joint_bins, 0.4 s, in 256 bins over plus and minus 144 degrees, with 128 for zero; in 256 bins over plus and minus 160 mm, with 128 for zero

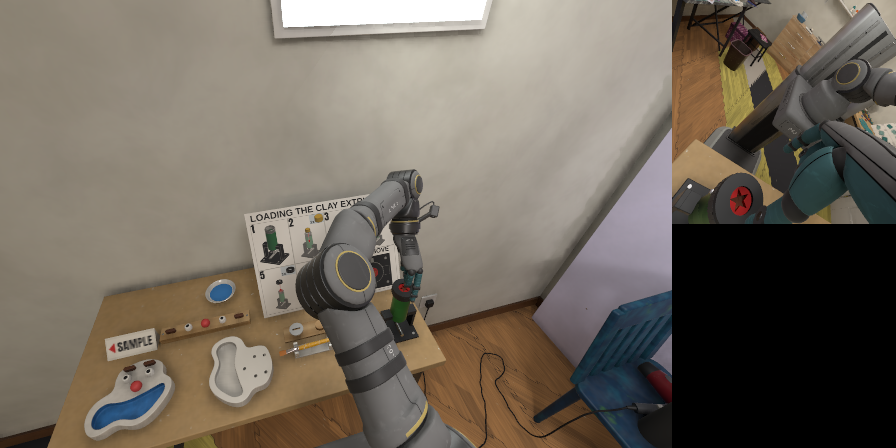R joints -25 57 -74 81 32 112 141, 398 -136 222, 0 0 -100, -98 22 0, 52, tips 12 -5 104, 14 83 105, 6 38 58. Torso joints 577. Base. Camera 22 136 759, 74 -20 -64, -27 -96 0

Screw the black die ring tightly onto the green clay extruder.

127 127 128 130 127 127 128 162 128 128 128 127 128 128 128 127 130 128 128 128 128
